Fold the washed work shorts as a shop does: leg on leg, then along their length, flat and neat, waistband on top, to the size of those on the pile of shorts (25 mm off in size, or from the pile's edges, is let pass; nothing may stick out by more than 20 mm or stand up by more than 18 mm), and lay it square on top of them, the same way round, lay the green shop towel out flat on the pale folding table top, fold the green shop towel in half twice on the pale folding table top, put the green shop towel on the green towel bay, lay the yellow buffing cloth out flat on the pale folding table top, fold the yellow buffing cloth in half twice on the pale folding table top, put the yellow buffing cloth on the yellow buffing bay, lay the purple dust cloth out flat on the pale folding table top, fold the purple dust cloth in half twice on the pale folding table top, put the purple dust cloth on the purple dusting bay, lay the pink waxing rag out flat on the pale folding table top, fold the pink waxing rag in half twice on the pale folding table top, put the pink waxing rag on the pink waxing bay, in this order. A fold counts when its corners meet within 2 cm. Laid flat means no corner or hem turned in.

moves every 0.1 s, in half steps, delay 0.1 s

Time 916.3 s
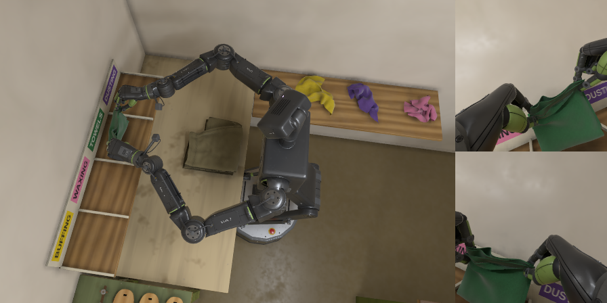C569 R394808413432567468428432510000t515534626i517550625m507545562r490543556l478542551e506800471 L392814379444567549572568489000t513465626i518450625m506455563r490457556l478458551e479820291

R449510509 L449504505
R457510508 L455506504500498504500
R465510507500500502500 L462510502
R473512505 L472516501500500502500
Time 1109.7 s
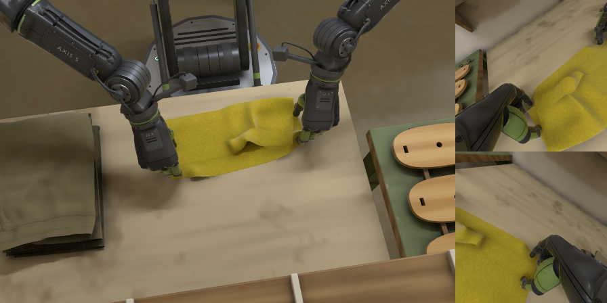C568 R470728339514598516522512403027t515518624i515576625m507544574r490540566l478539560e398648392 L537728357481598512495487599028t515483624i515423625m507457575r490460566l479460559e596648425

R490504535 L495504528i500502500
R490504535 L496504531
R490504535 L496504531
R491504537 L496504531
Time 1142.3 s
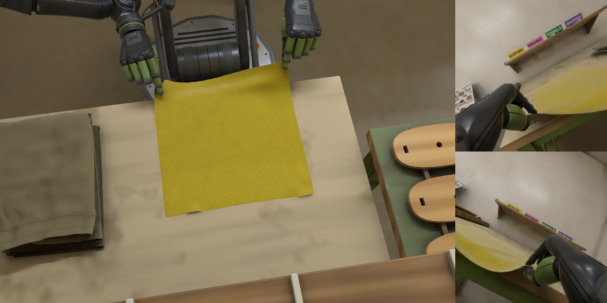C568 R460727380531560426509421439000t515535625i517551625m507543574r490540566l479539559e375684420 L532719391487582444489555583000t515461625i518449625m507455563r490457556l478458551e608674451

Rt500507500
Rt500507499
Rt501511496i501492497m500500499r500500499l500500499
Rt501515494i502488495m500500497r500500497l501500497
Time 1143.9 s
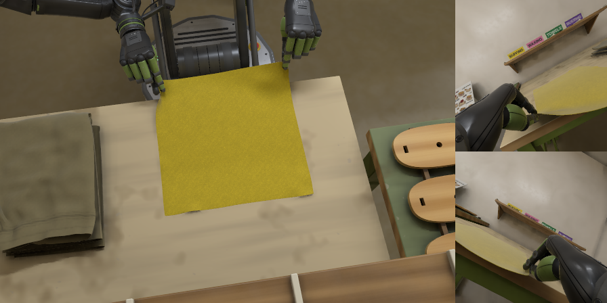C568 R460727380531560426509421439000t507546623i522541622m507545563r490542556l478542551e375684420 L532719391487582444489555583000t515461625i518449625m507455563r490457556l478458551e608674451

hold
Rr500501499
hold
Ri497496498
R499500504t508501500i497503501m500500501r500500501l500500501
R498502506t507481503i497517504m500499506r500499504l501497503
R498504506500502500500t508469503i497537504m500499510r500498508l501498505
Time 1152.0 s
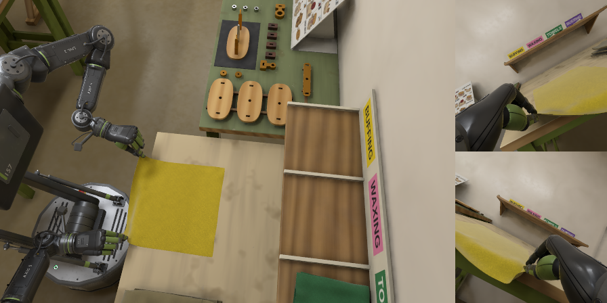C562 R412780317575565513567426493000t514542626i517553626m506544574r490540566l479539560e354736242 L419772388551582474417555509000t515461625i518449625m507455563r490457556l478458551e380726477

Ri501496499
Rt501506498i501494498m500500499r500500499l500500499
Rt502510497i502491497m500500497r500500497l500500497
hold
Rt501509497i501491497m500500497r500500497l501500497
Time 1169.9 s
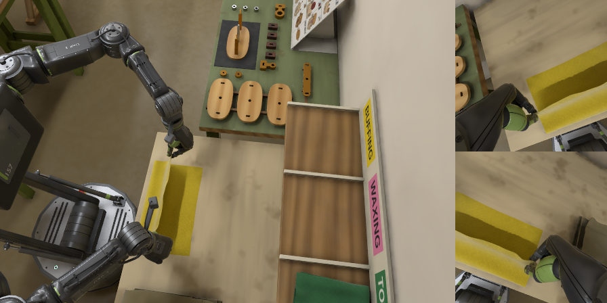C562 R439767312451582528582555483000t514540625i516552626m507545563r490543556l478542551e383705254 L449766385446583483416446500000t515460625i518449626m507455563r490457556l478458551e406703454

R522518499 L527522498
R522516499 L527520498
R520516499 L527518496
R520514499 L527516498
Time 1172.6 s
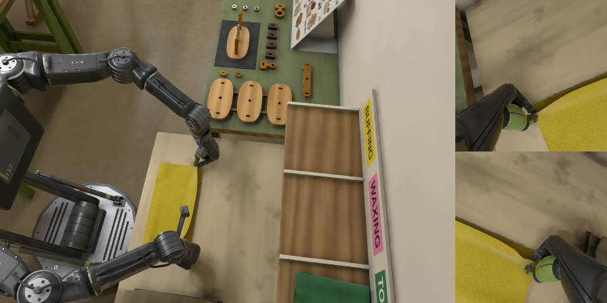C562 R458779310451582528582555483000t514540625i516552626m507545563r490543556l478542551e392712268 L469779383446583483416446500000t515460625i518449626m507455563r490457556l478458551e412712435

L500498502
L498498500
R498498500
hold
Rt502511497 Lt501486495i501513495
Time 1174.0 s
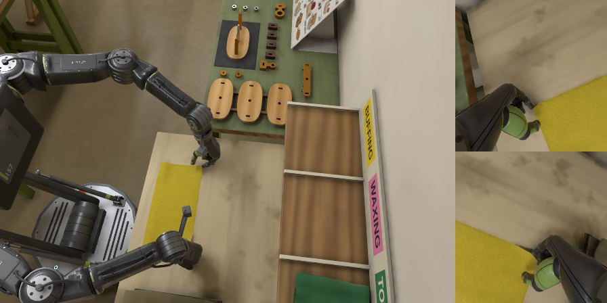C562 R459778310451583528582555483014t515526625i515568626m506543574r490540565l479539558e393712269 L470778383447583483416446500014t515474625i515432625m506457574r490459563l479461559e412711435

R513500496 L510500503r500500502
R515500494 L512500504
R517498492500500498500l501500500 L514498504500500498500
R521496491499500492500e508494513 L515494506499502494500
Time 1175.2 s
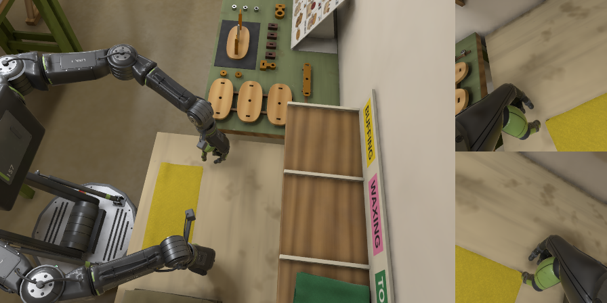C562 R472775305468592523592536485014t515526625i515567626m507543574r490540566l479539559e393710268 L480775385464592484407465505014t515474625i515432625m506457574r490460566l479461560e412709439

R492462501497494475500 L488464500498506473500
R494466501499494482500 L488470502499504482500
R496472501498496486500e486484482 L490476503500504486500
R496484501499498492500 L494486501
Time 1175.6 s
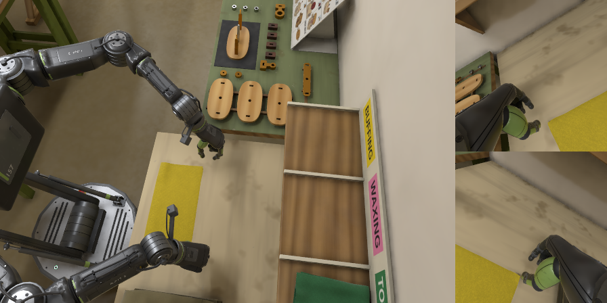C562 R471768305485597519598518488014t515526625i515567626m507543574r490540566l479539559e388706259 L479768386481597484402483509014t515474625i515432625m506457574r490460566l479461560e408705448

hold
hold
hold
R485498504500494500500 L491498493498496500500
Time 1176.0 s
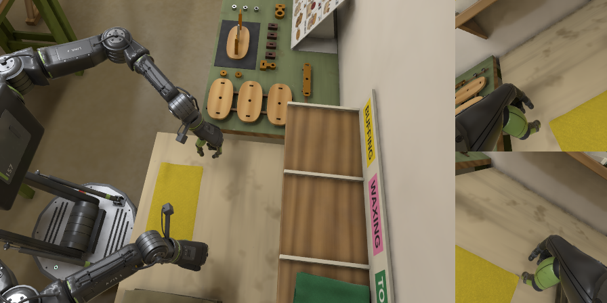C562 R471767305488598519598514489014t515526625i515567626m507543574r490540566l479539559e387705258 L478766386484598485402486510014t515474625i515432625m506457574r490460566l479461560e407704450

R471498508500486500500 L486498486498490500500
R456498512500478502500 L483500479500486498500
R447500515500472502500 L480502473500484498500
R443500518498468502500 L476502470500480500500
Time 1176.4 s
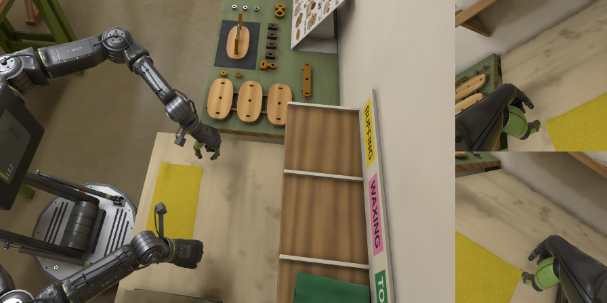C562 R466767306486597518599514499014t515526625i515567626m507543574r490540566l479539559e384705255 L476767383486597483401486504014t515474625i515432625m506457574r490460566l479461560e408704450

R441500520497466504500 L474504472500476500500
R441500520499464504500 L473504474500476500500e509494481
R445502516499464504500e486498486 L473506476500478500500
R449502515499462504500 L477504475500478500500
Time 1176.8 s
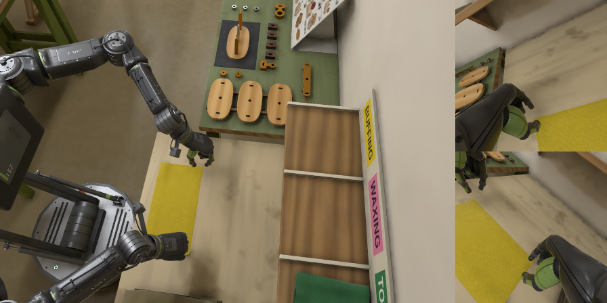C562 R453767310481597512596516523014t515526625i515567626m507543574r490540566l479539559e380706250 L471768377489597481402486488014t515474625i515432625m506457574r490460566l479461560e409704447

R456500514500464502500 L477508475500476500500
R456508512499464504500 L478514481500476500500
R460506512499464504500 L482510483500478500500
R464510513499464504500 L484510486500478500500
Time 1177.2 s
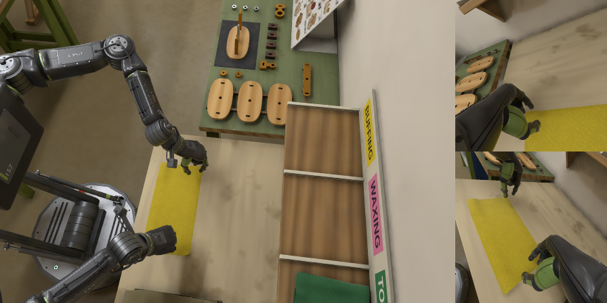C562 R443768313476597505586518548014t515526625i515567626m507543574r490540566l479539559e377706248 L467770371493597479405487471014t515474625i515432625m506457574r490460566l479461560e411704442

R470510510500464502500 L484512488500476500500
R477510507498464502500 L485512490500476500500
R483510506497464504500 L489512492500478500500
R489510507499468504500 L494512497500480500500
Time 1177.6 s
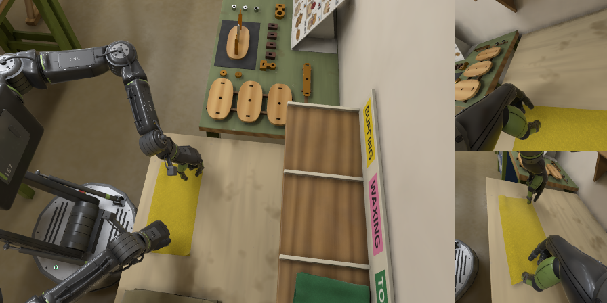C562 R437771314474597497569520569014t515526625i515567626m507543574r490540566l479539559e377708248 L464773368497597478412487455014t515474625i515432625m506457574r490460566l479461560e412707437

R493512505500474502500e514504514 L496512499500484500500
R495516503500484500500 L496514501500490500500
R498518502 L495516503
R496522501 L498518502
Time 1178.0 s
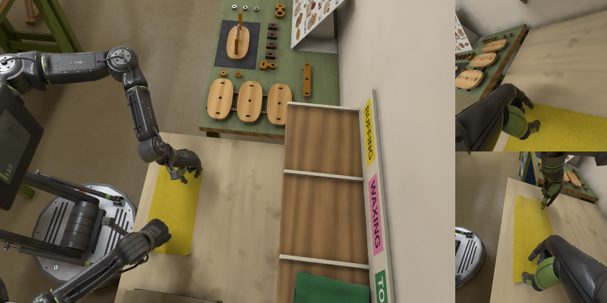C562 R435774315474596492554522581014t515526625i515567626m507543574r490540566l479539559e380709250 L463776368499597478418486445014t515474625i515432625m506457574r490460566l479461560e413709434

R496522499 L498518502
R498518502 L496516501
R500514502 L498510502
R498508502 L498504500
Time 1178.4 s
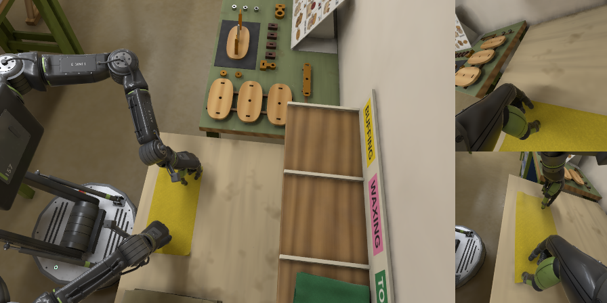C562 R435779315474596492554522581014t515526625i515567626m507543574r490540566l479539559e380712251 L463780368499597478418486444014t515474625i515432625m506457574r490460566l479461560e413711434

R498502502498500500500
R498498502
L498500502
hold
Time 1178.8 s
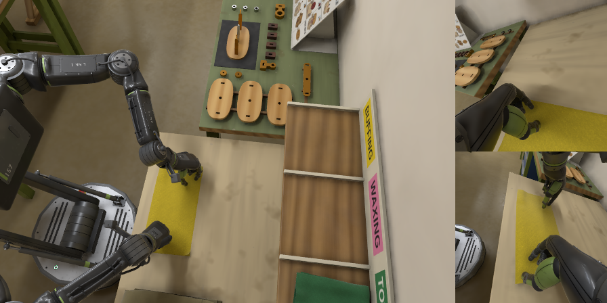C562 R435780315474596491554522581014t515526625i515567626m507543574r490540566l479539559e380712251 L463781368499597478418487445014t515474625i515433625m506457574r490460566l479461560e413712433

Li499501501
hold
R498496502
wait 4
R498502502 Li500499499
hold
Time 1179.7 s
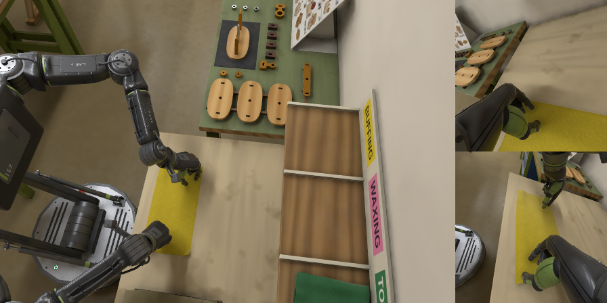C562 R435780315474596491554522581014t515526625i515567626m507543574r490540566l479539559e380712251 L463781368500597478418487445014t515474625i515434626m506457574r490460566l479461560e413712433

R500504502 L498502502
L498502502
R498502500i500501500
R492502503500506500500 L502502498500506502500
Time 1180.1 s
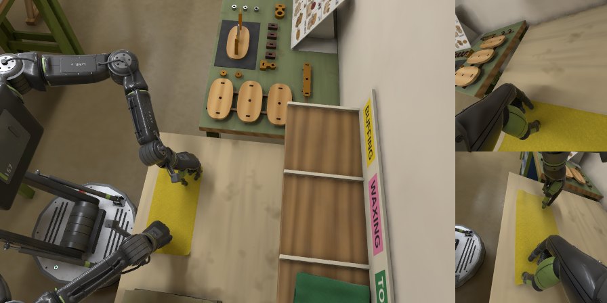C562 R435781315474596492554522581013t515526625i515566625m507543574r490540566l479539559e380713252 L463781368499597478418487445014t515474625i515434625m506456574r490460566l479461560e413712433

R481502507500514502500i500502500 L509502491500514502500
R472502512500520502500 L516502486500520500500i499498501
R471502516500524500500i499503501 L518502484500522500500
R471502518500524500500 L518502484500524500500i499496501
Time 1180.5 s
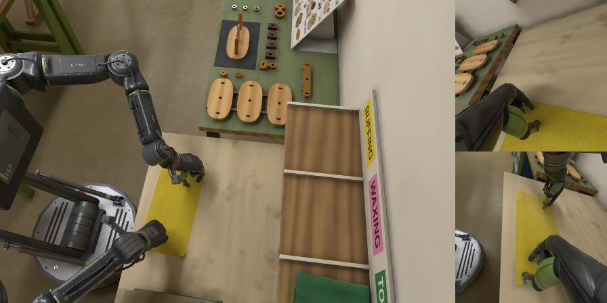C562 R431781317473596495563522574013t515526625i515566625m507543575r490540566l479539559e378712250 L466781366497598478412487454013t515474625i515435625m506456574r490460566l479461560e413712433

R473504520500524500500i499503501 L518502484500524500500
R473504520500524502500 L516502484500522500500
R473504520500524502500i500504501 L515502482498522500500i500495501
R475504523498524502500 L515502482498524500500
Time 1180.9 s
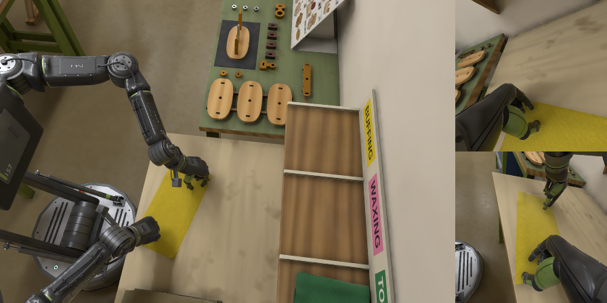C562 R426781321472596500575522562013t515526625i515566625m507543575r490540566l479539559e376712248 L469781362493598479406487469013t515474625i515434625m506457574r490460566l479461560e413712431

R476504525498522502500 L513502482500524500500
R476504525500522502500 L511502479500522500500
R476504525500524500500i500504500 L511502477500522502500
R478504527500524500500 L509502477500524502500i499495502
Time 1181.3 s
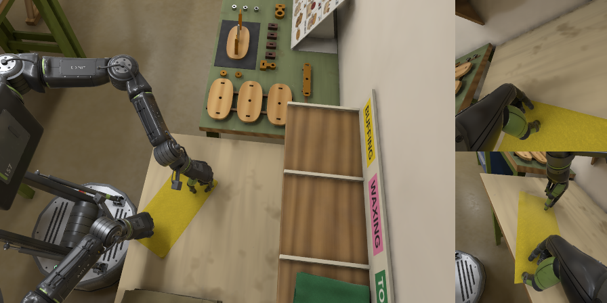C562 R422781327473596505586522546014t515526625i515566625m507543575r490540566l479539559e376713248 L473781358489598481402486487014t515474625i515433625m506456574r490460566l479461560e414712428

R480504529500524502500i499504500 L509502479500524500500
R482502530500522502500 L507504479500522500500i499496501
R484504530500522502500i499504501 L505504477498522500500
R489504523500518502500 L503504482498518500500
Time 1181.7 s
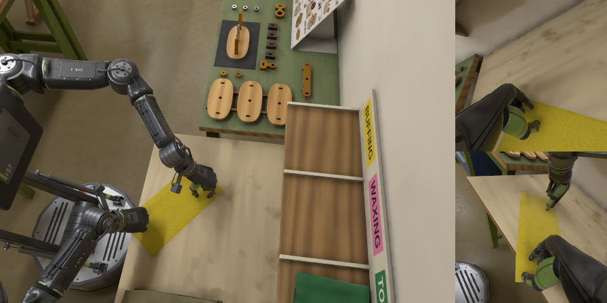C562 R419781333474596510593522531014t515526625i515567625m507543575r490540566l479539559e379715251 L475781353486598483401487504014t515474625i515433626m506456574r490460566l479461560e414713424

R492504511 L501504492500510502500
hold
hold
Ri500503501 L496504499500500500500i500496500
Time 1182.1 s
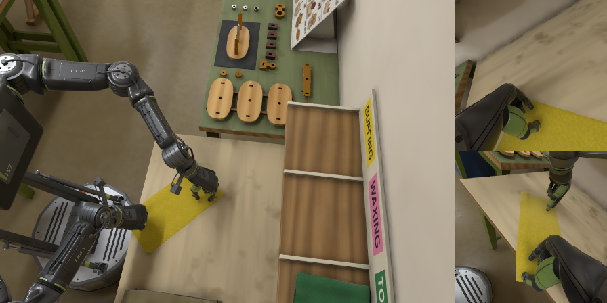C562 R418780334474596511594522527014t515526625i515567625m507543575r490540566l479539559e379716252 L475781352485597483401487509014t515474625i515433626m506456574r490460566l479461560e414713424

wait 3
L498502502i499498501
R495502503
R495502509500506500500 L501502496500504502500
R493504519500516500500 L504504486500514502500i500498500
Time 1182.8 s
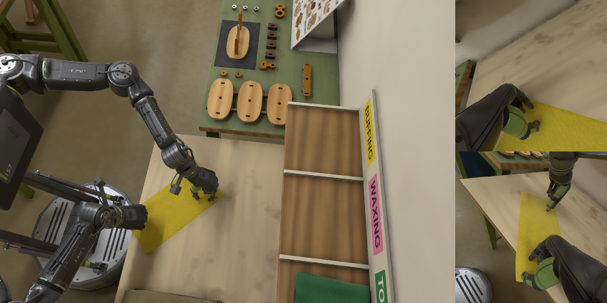C562 R418780334474596511594522527014t515526625i515567625m507543575r490540566l479539559e379716252 L475781352486598483401487509014t515474625i515432626m506456574r490460566l479461560e414714424

R494504527500520502500 L507502479500522500500
R496504530500522502500 L508502475500524500500
R497502532500524502500 L508502475500522500500
R497502532500524502500 L505502477500522500500
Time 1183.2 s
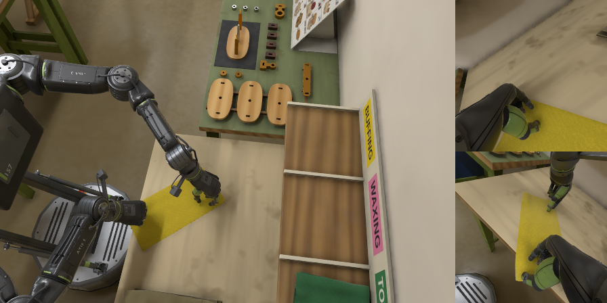C562 R418780339476596514597522514014t515526625i515567625m507543575r490540566l479539559e382718256 L477781348483598485403487522014t515474625i515433625m506457574r490460566l479461560e414715419

R499504532500524500500 L501502476500522500500
R499504532500524500500 L497502475500524500500
R499502532500524500500 L497502475500524500500
R499502532500522502500 L495502477500522502500
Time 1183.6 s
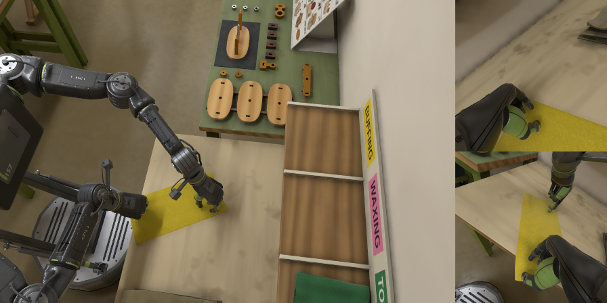C562 R418780346479596518598522497014t515526625i515567625m507543575r490540566l479539559e387721263 L478781343481598488408487538014t515474625i515433625m506457574r490460566l479461560e414716414

R499504532500522502500 L491502477500522502500
R499504532500524500500 L487502476500524500500
R499502532500524500500 L485502478500524500500
R499502532500524502500i500502501 L483502479500522500500
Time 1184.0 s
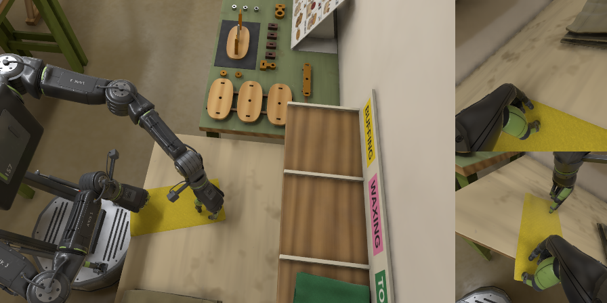C562 R419780353483596522595522478014t515526625i515567626m507543575r490540566l479539559e392725273 L476781337479598492417487554014t515474625i515433625m506456574r490460566l479461560e413718407

R499504532500524502500 L481502479500524500500i499497501
R499504532500522500500 L479502479502524500500
R499504524500518500500i500502500 L482504485502518502500
R498502514 L487504492
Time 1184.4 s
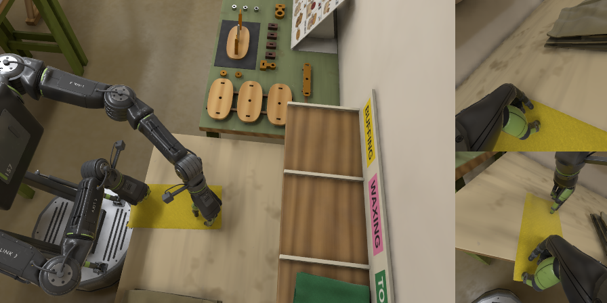C562 R420780359486596524591522464014t515526625i515567626m507543575r490540566l479539559e394727280 L473781333479598495426487566014t515474625i515432626m506456574r490460566l479461560e413719404

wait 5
Li500498501
Li500499500
L496504501
hold
hold
R498490500 L496490501
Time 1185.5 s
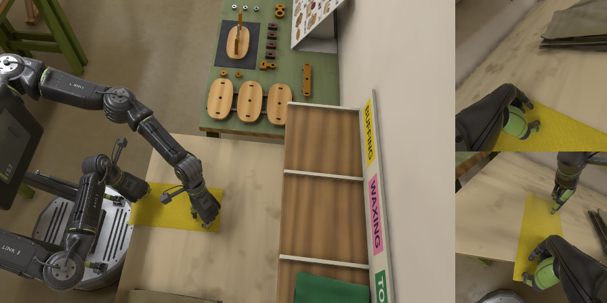C562 R420780360487596525589522460014t515526625i515567625m507543575r490540566l479539559e394728282 L472781332478597496428487569014t515474625i515433625m506456574r490460566l479461560e412719403

R498478500i499502500 L496476501i500498501
R498470500i499500500 L498466502i501500500
R498470500i500499500 L498466502i500501500
R498480500i500498500 L498478500
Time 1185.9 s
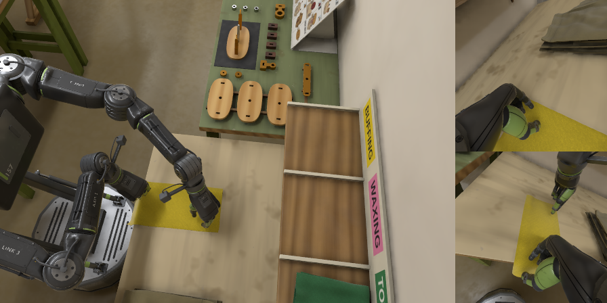C562 R420775360487596525589522461015t515526625i515568626m507543575r490540566l479539559e395726282 L472776332478597497429486569015t515474625i515432626m506456574r490460566l479461560e413716404

hold
L496498499i500501500
hold
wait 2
R499494492501498496500t500494500i500506500 L497492520496496497500t500506500i500494500
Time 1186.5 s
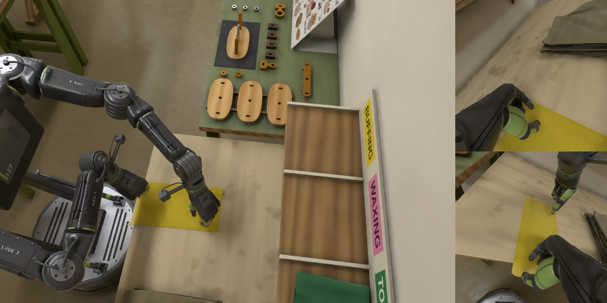C562 R420775360487596525589522461014t515526625i515567626m507543575r490540566l479539559e395726282 L472775332478597497429486569014t515474625i515433626m506456574r490460566l479461560e413716404

R499490480501496490500t500482500i500518500 L498486540493492495500t500518500i500482500
R496486471500492486500t500482500i500519500 L497482560489488492500t500518500i500482500
R493482463501490482500 L494480568485484490500
R494482457501488478500 L489480579483482490500e488498615
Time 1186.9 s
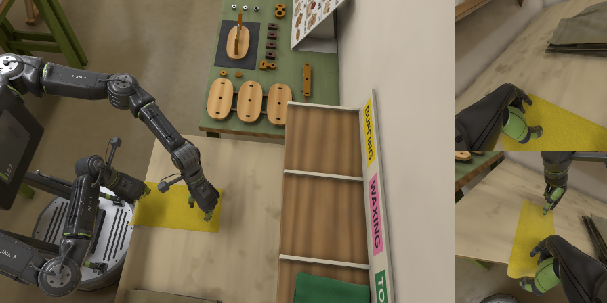C562 R420773356492597525592517464036t515512625i515582626m506543575r490540566l479539559e394725277 L472773339481598491425492565036t515488625i515418626m506456574r490460566l479461560e414716417

R494482455501486476500e474484440 L482482582483480490500
R492486456501486476500 L479480576483480490500
R492488458501488476500 L475482565481480489500
R493492461501488476500 L474482553481480489500
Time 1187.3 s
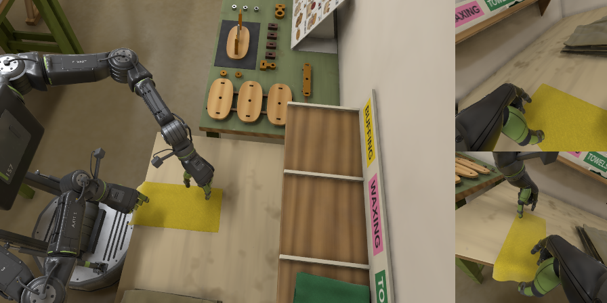C562 R419770346508596526597499474043t515507625i515587626m506543575r490540566l479539559e386722262 L470768357494597475415508552043t515493625i515414626m506456574r490460566l479461560e407717447

R493494465501486476500 L470486542481480489500
R490496468502488474500 L461490531484482486500
R488496470504490472500 L450492523484484482500
R486496472504492472500 L438494522485486480500
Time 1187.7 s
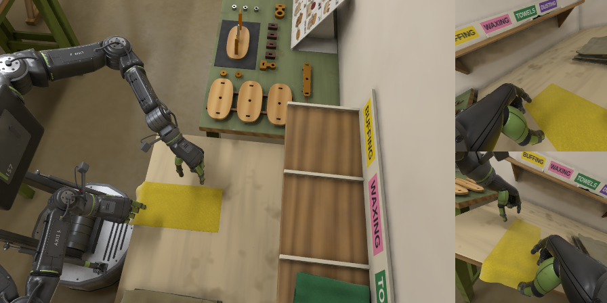C562 R419768339522594528597483482043t515507625i515587626m506543575r490540566l479539559e379723254 L464766365506593464410521539043t515493625i515414626m506456574r490460566l479461560e400720458

R486496474504492472500e453506463 L428496522485488478500
R483498477504492472500 L420496523487488478500
R480498481502492472500 L418496521487486478500e432546537
R480500487502492472500 L417500516487486478500
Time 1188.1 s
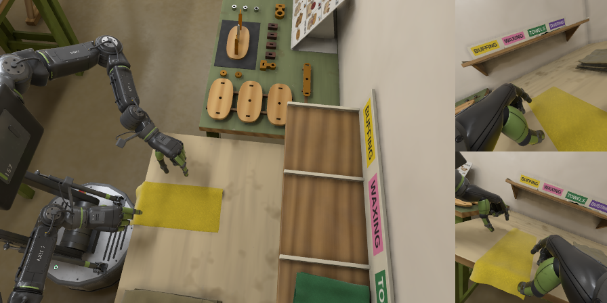C562 R417768334539586532592464487043t515507625i515587626m506543575r490540566l479539559e369725245 L450765369524586456412539527043t515493625i515414626m506456574r490460566l479461560e387731468

R482500495502492472500 L416502508487488478500
R483502504502494472500 L408506495491492477500e440554508
R482504510502498474500 L398510481493494477500
R482504516502498474500e498532514 L399516471493494477500
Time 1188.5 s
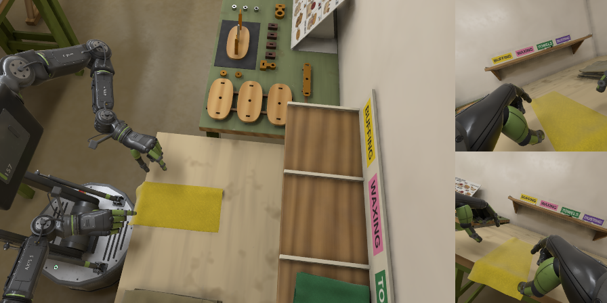C562 R413768332554577535583445492043t515507625i515587626m506543575r490540566l479539559e361729242 L432764371542576451418555515043t515493625i515414626m506456574r490460566l479461560e373741473

R482504516499498476500 L409522471493492477500
R486508510499498478500 L437528477495494477500e451552475
R489514507501498480500 L465532487497496479500
R492528503500500484500 L485538494498498484500
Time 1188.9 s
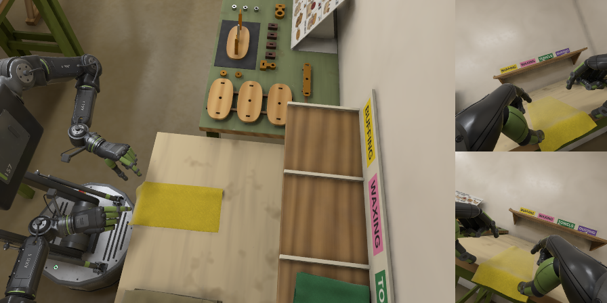C562 R410769335566566536572431493043t515507625i515587626m506543575r490540566l479539559e360736245 L414768366557565450428569508043t515493625i515414626m506456574r490460566l479461560e360755468

R496540501500500488500 L492546497498500488500
R498550500499500490500 L498548500497500490500
R498552500499500490500e499526518 L502546500499502490500
R498546502499500492500 L500542498499502492500
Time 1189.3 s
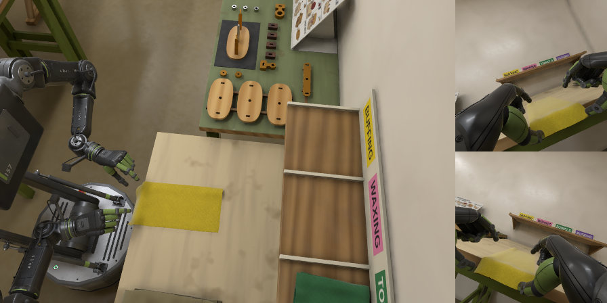C562 R409778335573558536564424493043t515507625i515587626m506543575r490540566l479539559e358743249 L412778365564557449437577506043t515493625i515414626m506456574r490460566l479461560e355759466

R498534500499500494500 L498534498501500496500
R498520500 L498518500500500498500
hold
L500500500
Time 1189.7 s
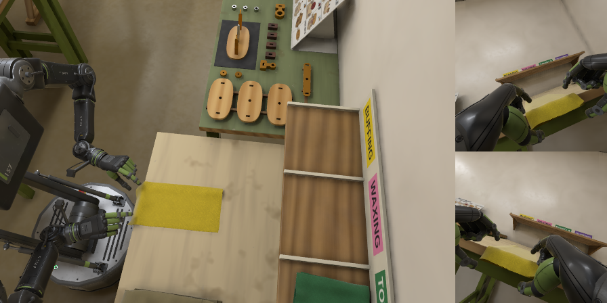C562 R409784336575555536561421494043t515507625i515587626m506543575r490540566l479539559e358746251 L412784364566555449439579507043t515493625i515414626m506456574r490460566l479461560e354760464

hold
L500498500
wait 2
R502500498 L502498500
hold
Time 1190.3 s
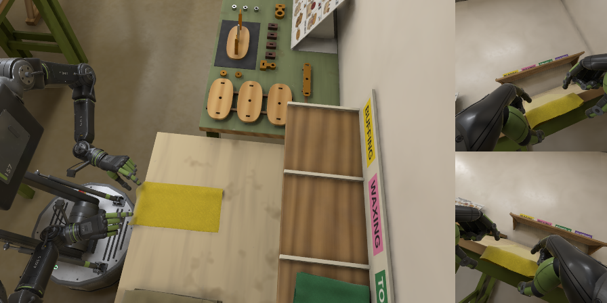C562 R409784336575555536561421494043t515507625i515587626m506543575r490540566l479539559e358746251 L412784364566555449439579507043t515493625i515414626m506456574r490460566l479461560e354760464

hold
hold
R502496502497498495500t500487500i500513500 L502500498503500494500t500513500i500487500
R505494505493498491500t500484499i500516499 L507500495506502489500t500517499i500485499
R512494504488496486500 L512498490508506485500i500487498
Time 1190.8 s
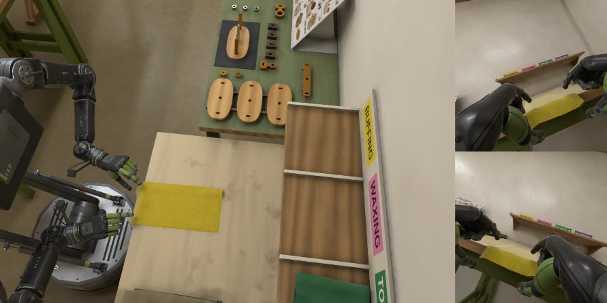C562 R410784335575555536560420495048t515504625i515591626m506543575r490540566l479539559e358745251 L413784364567554449440580507048t515496625i515410626m506456574r490460566l479461560e354760464

R518492503486494484500 L516498488508506483500
R522494501490496486500 L520498489506504485500
R524496499493498489500 L522498489503504490500
R526498500e518492505 L523498493503502494500
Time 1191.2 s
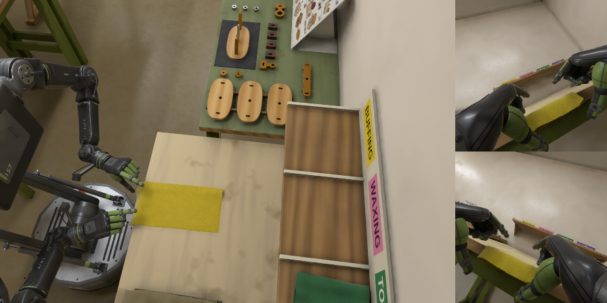C562 R413783336580550534552415503067t515491624i515603625m506543575r490540566l479539559e360745251 L416784362571549450450586514068t515510624i515397624m506456574r490460566l479461560e357761462

R529500498 L527498498
R529500496 L527498498e519496495
R529498496 L527500498
R523496497 L522498499
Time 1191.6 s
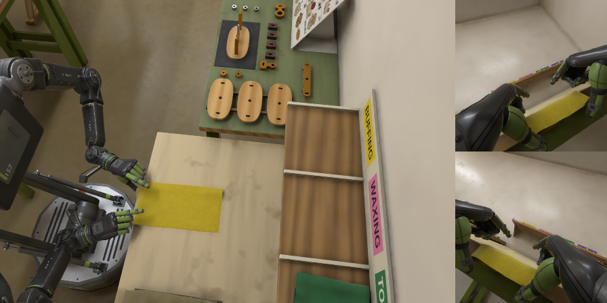C562 R420783335581548534550413505067t515491624i515603625m506543575r490540566l479539559e363743252 L423784361572548450453587516068t515510624i515397624m506456574r490460566l479461560e361761460

R514496500 L516494500
R504492503 L504488501
R496486501 L496486501
R492484501 L492486501
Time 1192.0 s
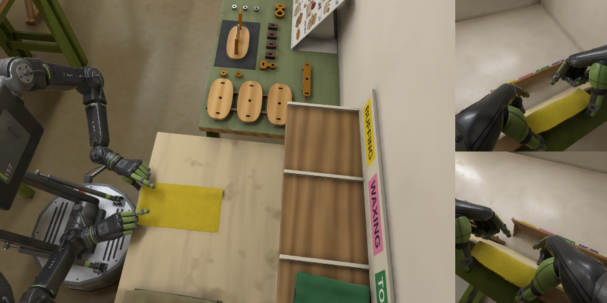C562 R423782335581548534550413505067t515491624i515603625m506543575r490540566l479539559e364743252 L426783361572548450453587516068t515510624i515397624m506456574r490460566l479461560e362761460

R490484501 L490484501
R490482501 L488482502
R490480501 L488482500
R490480501 L490480501
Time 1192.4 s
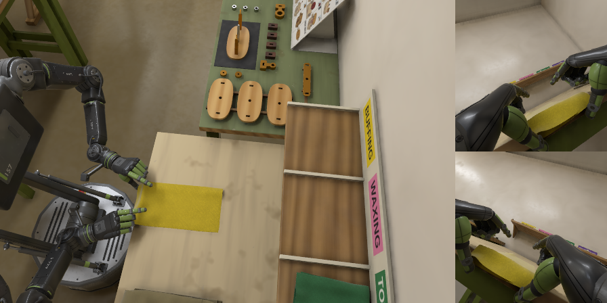C562 R421779335581548534550413505067t515491624i515603625m506543575r490540566l479539559e363742251 L424780361572548450453587515068t515510624i515397624m506456574r490460566l479461560e361760461

R490482501 L492478501
R494484501 L494482501
R496486501 L496486501
hold
